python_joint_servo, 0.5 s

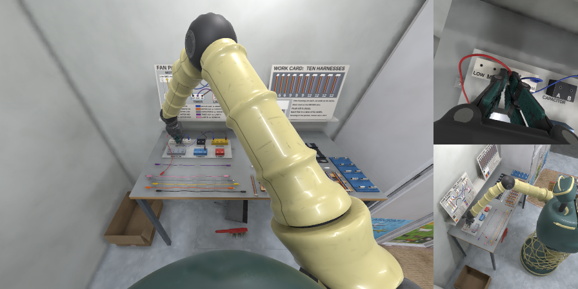R joints 126 -8 15 82 -36 -32 62, 914 -24 60, 31 -11 -94, -32 -95 0, 8. Torso joints 579. Base. Head -18 40. Camera 130 -27 638, 73 -24 -64, -31 -95 0
arm.servo_j([2.191, -0.145, 0.266, 1.426, -0.620, -0.562, 1.079])
arm.gripper.move(0.008)
torso.move(0.579)
base.move(0.000, 0.000, 0.000)
head.move(-0.315, 0.699)

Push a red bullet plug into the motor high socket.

arm.servo_j([2.174, -0.148, 0.261, 1.421, -0.620, -0.552, 1.079])
arm.gripper.move(0.000)
